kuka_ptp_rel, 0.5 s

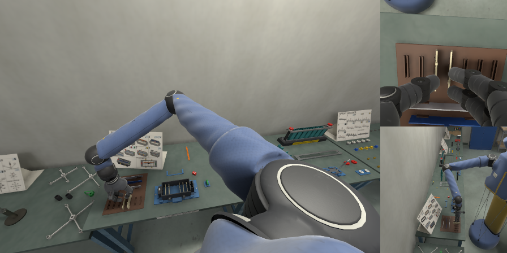R joints 86 19 -110 103 -70 -9 115, 660 7 83, -1 0 -100, 53 85 0, 11, tips 0 -17 176, 15 16 178, -15 17 178. Torso joints 900. Base. Camera 125 -60 875, 61 -52 -59, -65 -76 0

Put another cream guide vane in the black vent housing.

PTP_REL {A1 -0.65, A2 -1.69, A3 -0.58, A4 -2.25, A5 0.56, A6 -0.05, A7 -0.42}
GRIP(11.7)
